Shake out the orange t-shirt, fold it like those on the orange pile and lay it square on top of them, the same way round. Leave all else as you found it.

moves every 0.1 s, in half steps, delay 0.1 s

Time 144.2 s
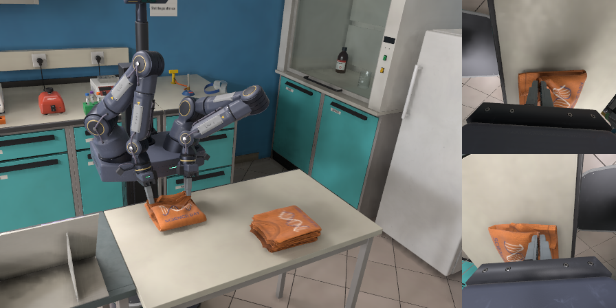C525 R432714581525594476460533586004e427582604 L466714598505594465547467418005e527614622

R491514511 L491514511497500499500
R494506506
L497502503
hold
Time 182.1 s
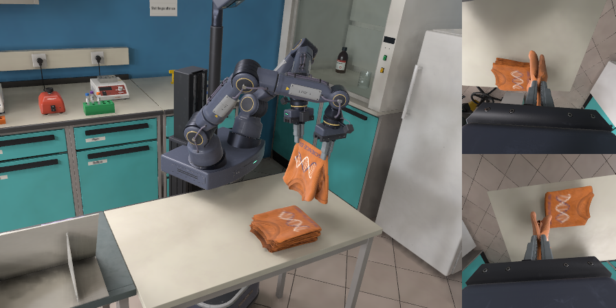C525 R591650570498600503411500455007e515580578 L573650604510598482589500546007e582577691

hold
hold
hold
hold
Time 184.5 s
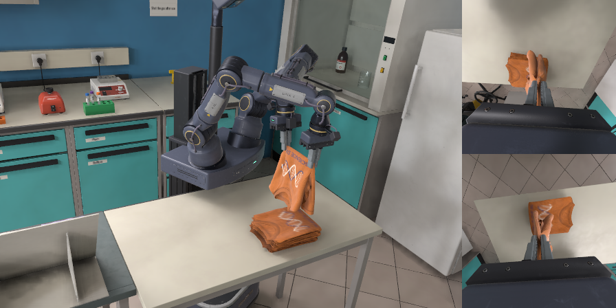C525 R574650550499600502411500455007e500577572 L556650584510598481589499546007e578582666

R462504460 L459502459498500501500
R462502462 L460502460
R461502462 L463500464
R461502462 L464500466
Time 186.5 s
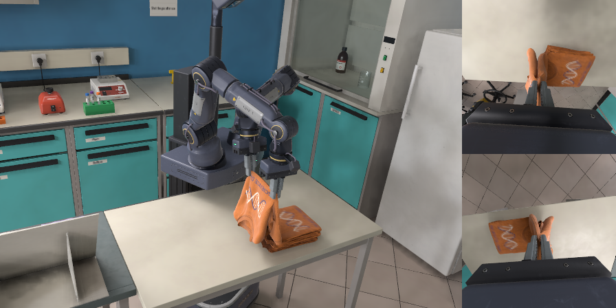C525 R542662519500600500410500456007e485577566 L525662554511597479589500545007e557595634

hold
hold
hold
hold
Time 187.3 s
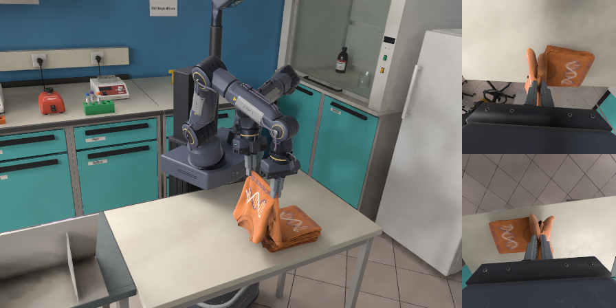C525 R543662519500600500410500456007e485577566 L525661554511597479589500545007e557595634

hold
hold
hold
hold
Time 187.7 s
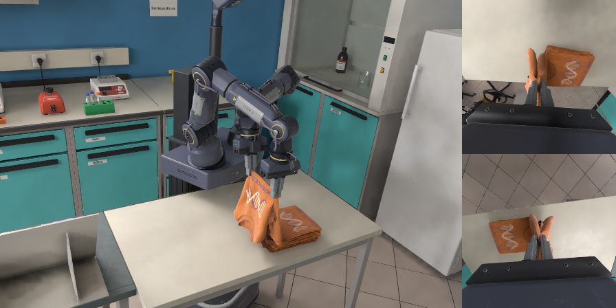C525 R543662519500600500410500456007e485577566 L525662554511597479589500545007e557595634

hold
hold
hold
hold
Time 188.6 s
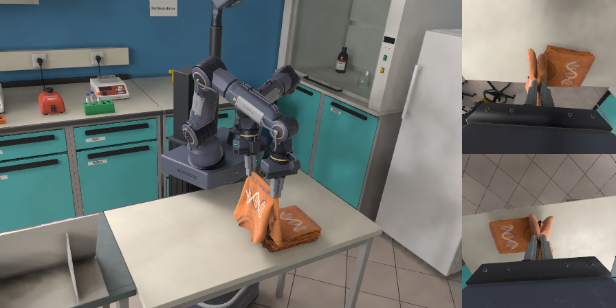C525 R543662519499600499410499456007e485577566 L525662554510597478590501545007e558595634

R509524508492498513500 L512526511492504513500
R517520513490500514500 L519520515492504513500
R525512519490500514500 L526510517492504513500
R533506525490500514500 L535506522490504514500
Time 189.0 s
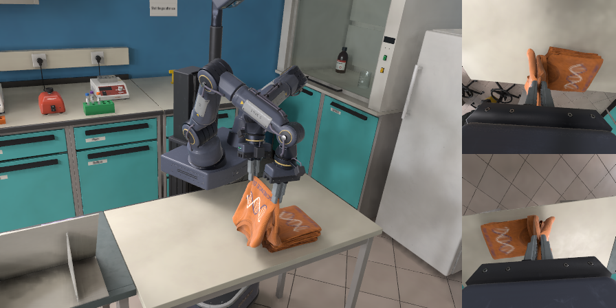C525 R545668520491599495411490455007e490579565 L528668555501596473590510542007e565596638

R540504527490500514500 L540504525490504516500e564508540
R540504527488500514500 L542504526492504515500e564512542
R539504523487500513500 L540506527492504513500e558512542
R536508522490500514500 L537510524490506514500
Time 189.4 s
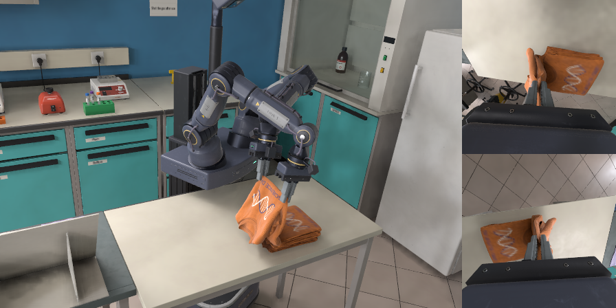C525 R553669525481597488413477457007e500581566 L536669560491594468590522539007e578596646

R536512520492500513500 L534512521490506514500
R534516521492502513500 L531516519492504513500
R531518519490502514500 L530518522494504513500
R531520517490500514500 L530520522492504513500
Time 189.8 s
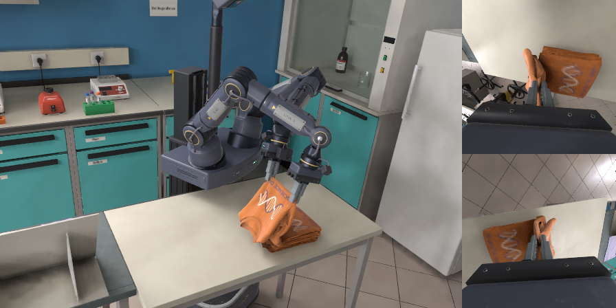C525 R560672529471594482415466459007e511585567 L544672564480590462588533533007e588600654

R531520517492500513500 L530522520492504513500
R529522518492500513500 L529522518492504513500
R525522517491500511500 L528522516492504513500
R525524517491500511500 L529524518494504513500
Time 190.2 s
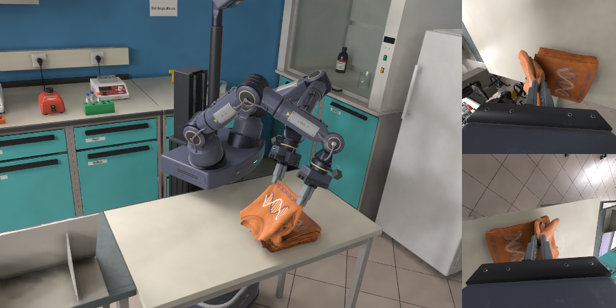C525 R567676532462589476419455462007e522591570 L550677567471586458586543529007e597605661

R526524517493502511500 L528526516493504511500
R528530516493500511500 L526530517493504511500
R526532517493500511500 L524534515493504511500
R524532515493500511500 L522534516493504511500e533560529
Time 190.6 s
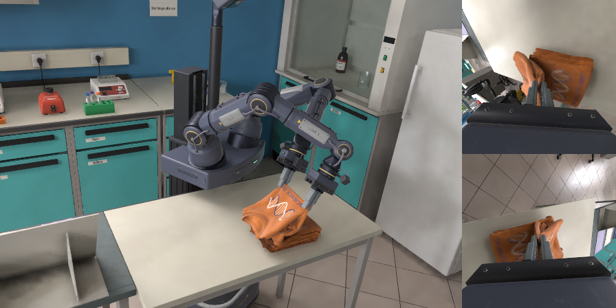C525 R573682535455584472423447465007e532599573 L556683570462581455582552524007e605614667

R521534514493502511500 L521534514493504511500e530564528
R521534512492500509500 L521534512493502511500e525562526
R521534512492500509500 L520532510494502508500
R517534513492500509500 L519534513494504508500
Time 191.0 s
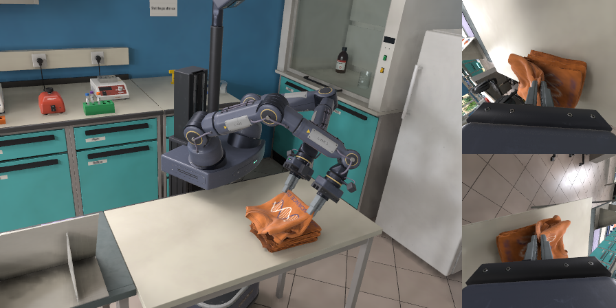C525 R578690538448579468427439468007e541608576 L561690573455575452578559519007e611626673

R515534514492500509500 L519534513494504508500
R514534512494502508500 L518536511495502510500
R514534512494502508500 L517534507497502509500
R509530510494500508500 L513530506496502508500
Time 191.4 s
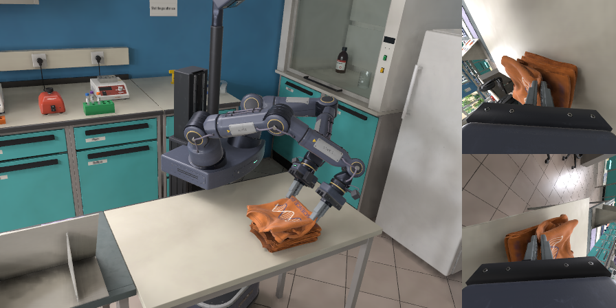C525 R582697540443574465431433472007e547619579 L566697575449570450575565515007e614637678

R506520506 L509520508
R501510504 L502510506499502503500
hold
R498500501 L498498501500500500500
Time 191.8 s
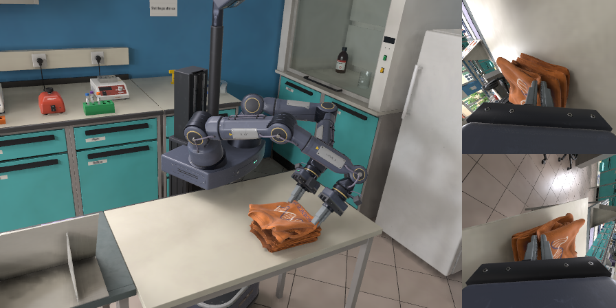C525 R584702541440571463434430473007e551626582 L568702576446567450572568513007e615644680

hold
hold
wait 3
R496500499 L497500499
R495500497
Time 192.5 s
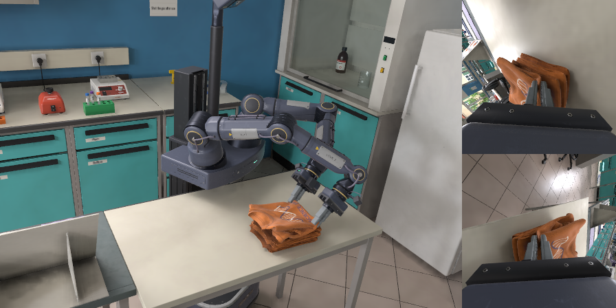C525 R584702541440571463434430473007e551626582 L568702576446567450572568513007e615644680

hold
R498498501
hold
hold
R505500503498500501500 L500500500
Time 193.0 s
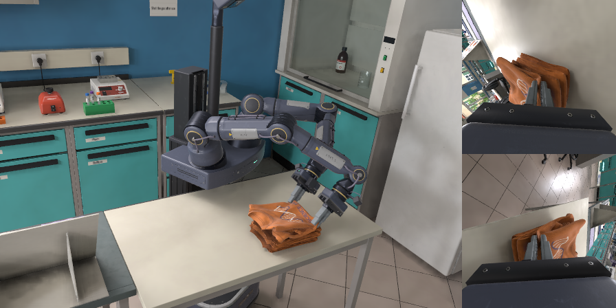C525 R584702541440571463434430473007e551626581 L568702576446567450572568513007e615644680

R510502505 L503502501500498500500
R513502506 L504504501
R510500505 L505502503
R505500503 L503502501
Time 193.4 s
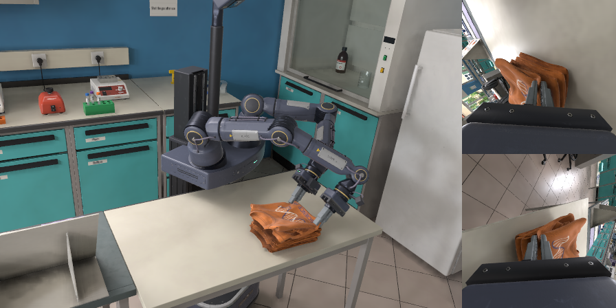C525 R587703542440570462434430474007e552630583 L569703576446567449572568513007e615645680

hold
hold
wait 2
R498498501500500500504 L499496503500500500504
R501498502500500500515 L501494502500500500515
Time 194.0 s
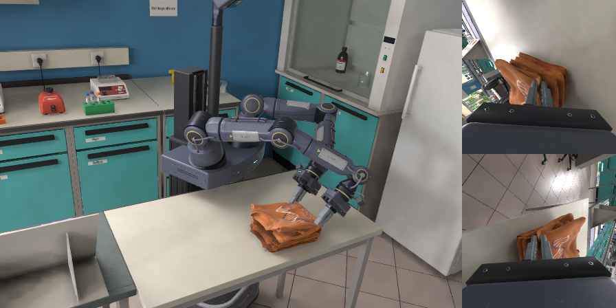C525 R587703542440570462434430474007e552631583 L569703576446567449572568513007e615645680

R501496502 L501494502
R501494502 L501496502
R501496502
hold
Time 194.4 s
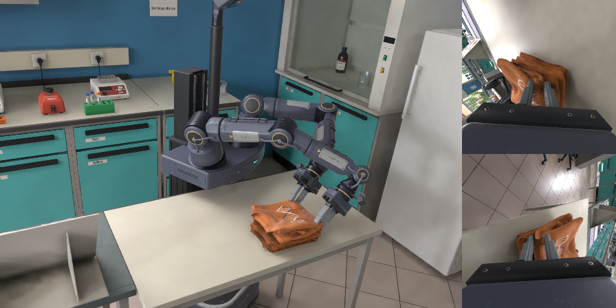C525 R588702542440570462434430474022e553632583 L570702576446567449572568513022e615645681

hold
L498498501
hold
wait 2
R508494504 L508494506502500499504
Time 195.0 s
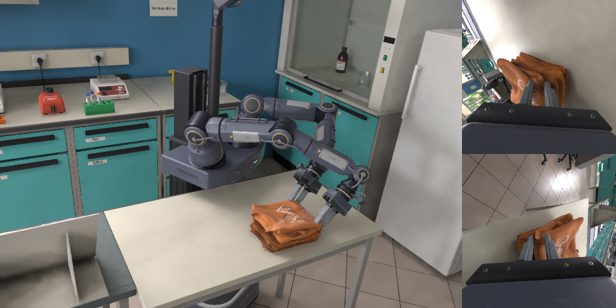C525 R588702542440570462434430474022e553632584 L570702576446567449572568513022e615644681

R518488511500500500506 L521488512502500499503
R526482517 L533480517
R529478518500498500505 L536474520499500498505e504502526
R522474516 L528470516e502490520
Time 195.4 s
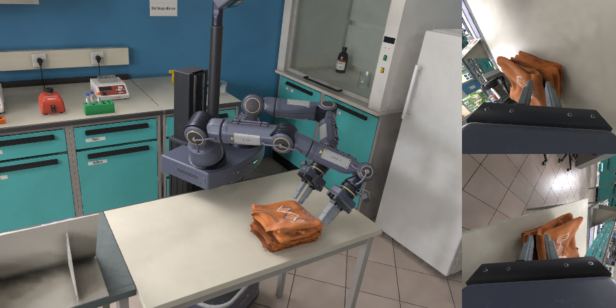C525 R593700544440570463434430474022e554637586 L575699579446568450572568514025e616643683

R513470513501498497511 L516468512503498497508e501480508
R502470506506500492500 L504472505508496491500e497458497
R496472501512500484500 L499474503512494484500e493436490
R490472501516498478511 L492472501514492479506e486424477
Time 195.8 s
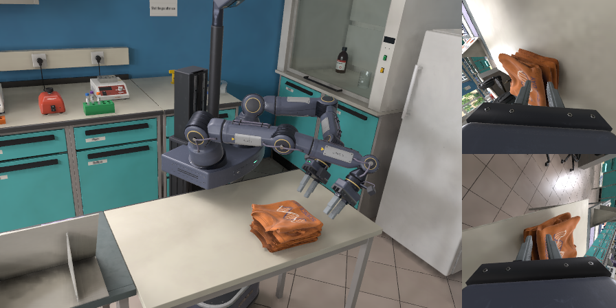C525 R596694546443574464432433471033e555640589 L579694581451572451575564518033e616638686

R485464500517498475500 L487466498516492478500e479418467
R481462500517500475506 L479464499518492477506
R475458495519500473500 L473460500519490475500
R468454493519498473506 L466456500519490475506
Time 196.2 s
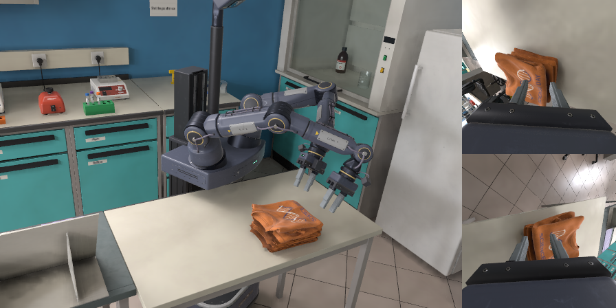C525 R594687546457586473422450463045e547616581 L576687581466584458583548529045e611621681

R459450490520498472500 L457448497519492475500
R451450486519498475506 L448446494519492475506
R445444478519500475500 L438444491519490475500
R445448478517500475503 L440450490516492478503e440450444
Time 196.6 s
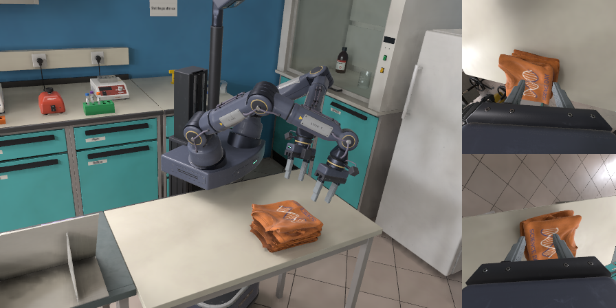C525 R585677543475596485415471457057e530597572 L566677580485594468588527540057e600602671

R450454481513500481500 L446460490513494481500e451468453
R465470490509500489500 L463474495509496489500
R482484497 L480486498504498494500
hold
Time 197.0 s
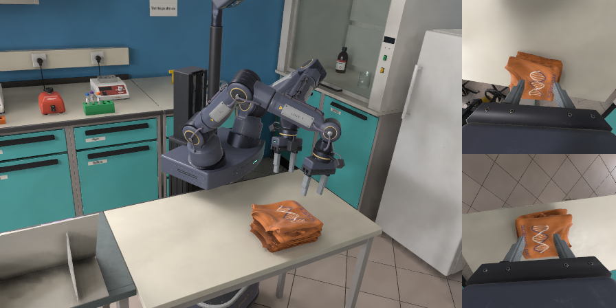C525 R576669540488599493412486455060e513586567 L557669578497597476588514545060e589593662

hold
hold
hold
R486512494501500497504 L488514489499500498504
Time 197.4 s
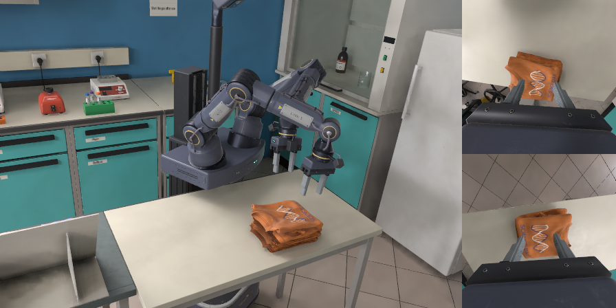C525 R576669540487599493412485455060e512586567 L557669578498597476588513545060e588593662

R472528486505500496503 L479530475501500496503
R457544476506500494500 L467548456502500493500
R447554473508500493504 L463556445503500491500
R447558471508500493500 L463560443503500491500
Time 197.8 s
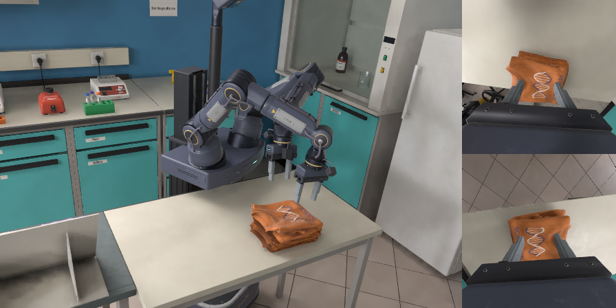C525 R568678536491600497411491455064e507586563 L551678569502597478589509546063e583597650

R454554475508500491500 L469556451503500491503
R467552483508500491503 L479550467501500489500e470536447
R475550489508500493500 L486548482501500489500
R486548494507500496500 L492546494
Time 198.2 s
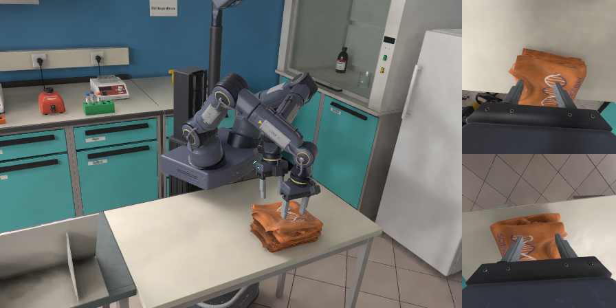C525 R561688531496600503411498454066e502588559 L546688562508598479589502546063e577603639

R493544498 L496542499
R499540503 L497540505
R502536506 L498536507500500500500
R501532504 L498532507
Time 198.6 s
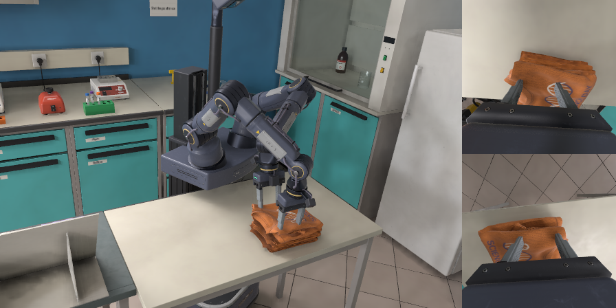C525 R560698531498600505411500454066e503592555 L545698561510597480589501546066e575607635

R501530502 L499528504
R499522503 L499522504
R499514503 L499514503
L499506503
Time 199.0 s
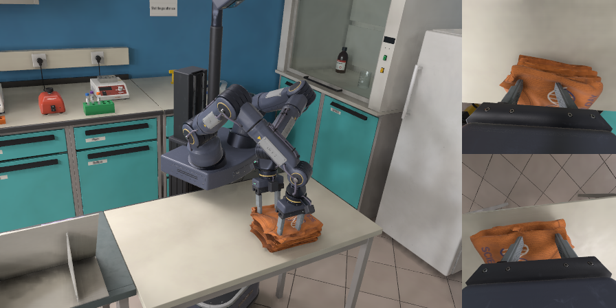C525 R560703531498600505411500454066e505595553 L545703562510597480589500546066e574609634

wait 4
L501502502
hold
R499500503
hold
R499502503
R499502503
hold
hold
hold
R499484504 L499486504
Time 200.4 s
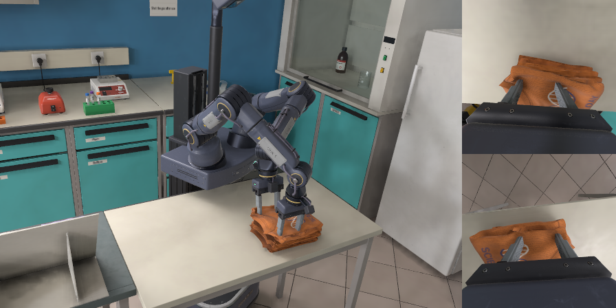C525 R560703531498600505411500454066e505596553 L545704562510597480589500546066e574610633

R500466506 L499466504
R500446506498500501500 L502442508
R501432504497500503505 L504428511499500503505
R509426508493500504500 L507426515498500507500
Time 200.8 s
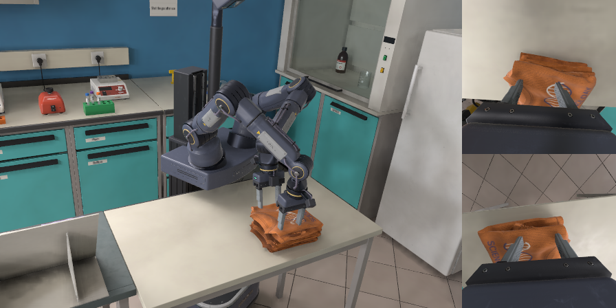C525 R560696531497600504411499454066e503593555 L545695562510597480589501546066e574606636

R519428513492500507503 L510430518497500509503
R529428518492500507500 L519432527497502509500e533472550
R535432522492500507500 L527438538496502508500e539476557
R543436528492500507500 L532440548497500509500
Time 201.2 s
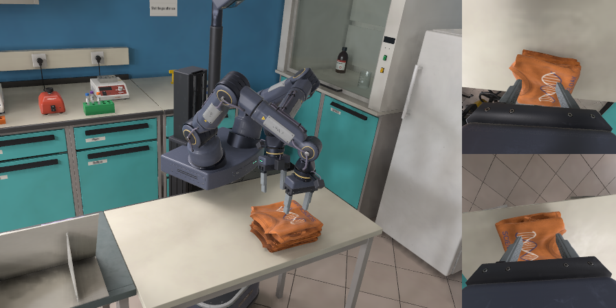C525 R565681533493600499411493454069e504587560 L548681566504597478589507545071e579599644

R549444535492500507500 L533446557497500509500
R544458532494500506500 L531458549498500507500
R532472527496500506500 L523470539497500505500
R515486514 L511484522
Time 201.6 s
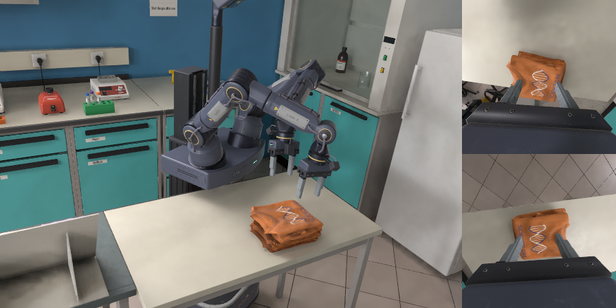C525 R575670540488599493412486455069e511586566 L556670577498597475588514545069e587592661

R504496507 L503496510500500500504
hold
hold
hold
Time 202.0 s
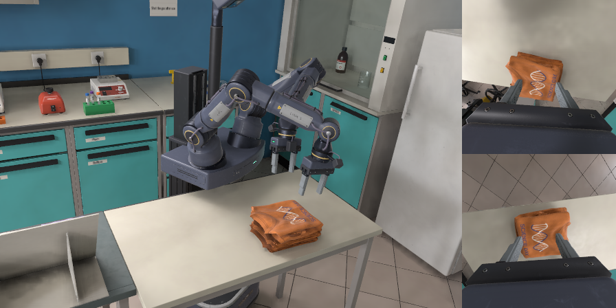C525 R575669540487599493412486455069e512586567 L556670578498597475588514545070e587592662

L499498503500500500503
L499498503500500500497
hold
hold
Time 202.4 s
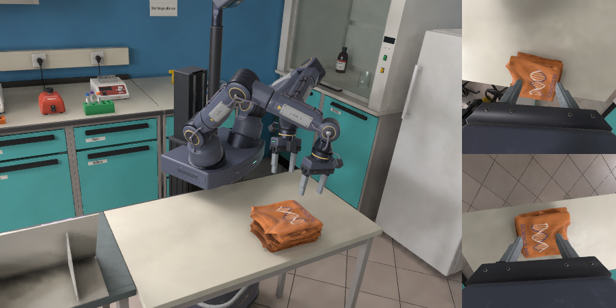C525 R575670540487599493412486455069e512586567 L556670578497597475588514545070e587592662

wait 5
R490490507499502498505 L499492515500500500504
R478480516501506497512 L500482532500500500512
R465468522501508496500 L498472551
R457462524501510496520 L495466563500500500512
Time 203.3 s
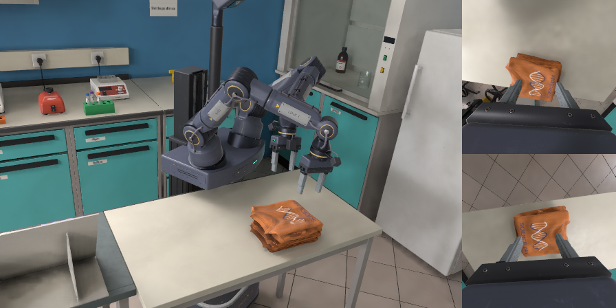C525 R573668542488599494411487457069e509584567 L557668581497597475588514545077e588590665

R452458528501512496500 L493460570e500474565
R453456530503512495507 L494458567501498502508
R451454531503512495500 L495458569
R452456528503512495504 L495458569500500500503
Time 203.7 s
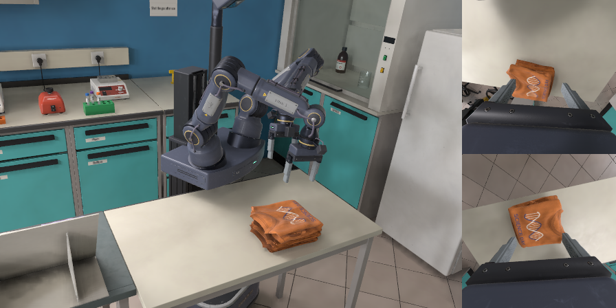C525 R563658548492600496407491465096e495575572 L556660596497597475588515546097e586582682

R459464522501510496500 L496466558
R469476514501508497500 L496476541
R483488507 L499488521503500501500
hold
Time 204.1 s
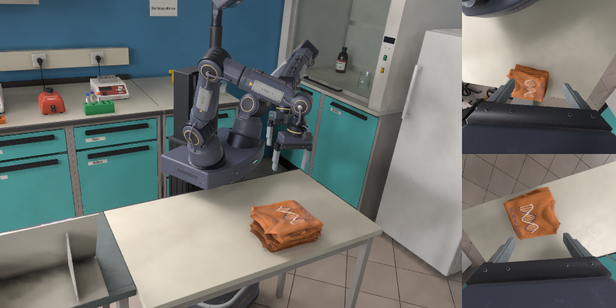C525 R556652552495600497405494471100e487571575 L555654606497597475588514545100e584579692

hold
hold
hold
hold
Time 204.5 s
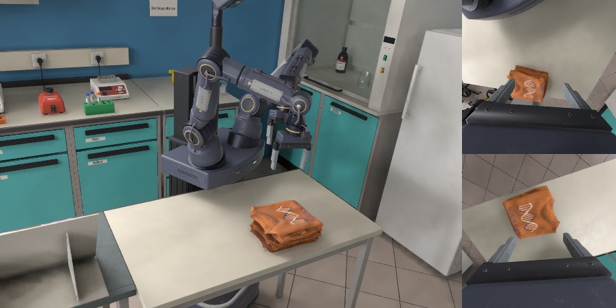C525 R556652552494600497404494471100e487571576 L555653606497597476588514545100e584578692

hold
hold
hold
hold
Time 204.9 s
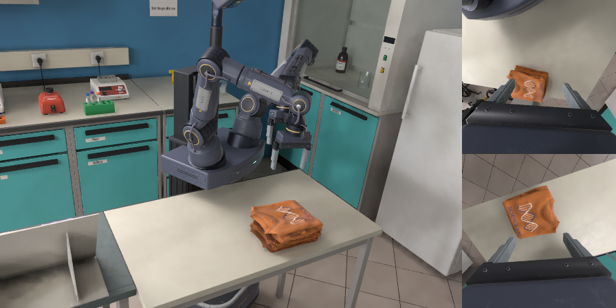C525 R556652552494600497404494471100e487571576 L555653606497597476588514545100e584578692

hold
hold
hold
hold
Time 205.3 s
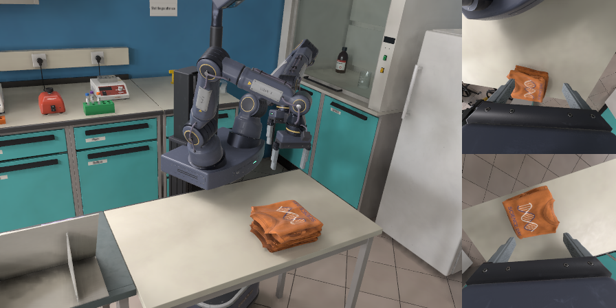C525 R556652552494600497404494471100e487571576 L555653606497597476588514545100e584578692

done
